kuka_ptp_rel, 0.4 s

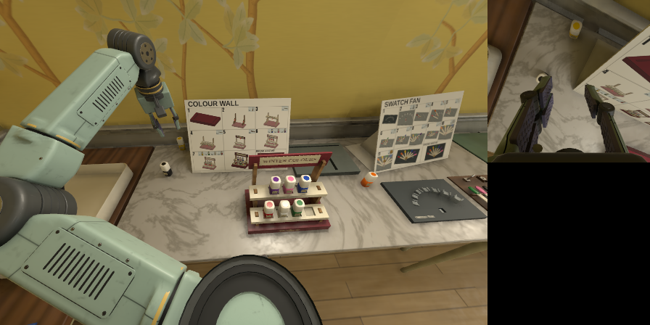R joints -81 104 69 89 84 99 135, 703 315 224, 22 10 -97, 54 -84 4, 46. Torso joints 616. Base. Camera 237 7 547, 70 6 -72, 9 -100 0

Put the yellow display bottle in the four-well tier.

PTP_REL {A1 9.68, A2 -1.61, A3 3.46, A4 -17.13, A5 4.30, A6 -5.30, A7 23.22}
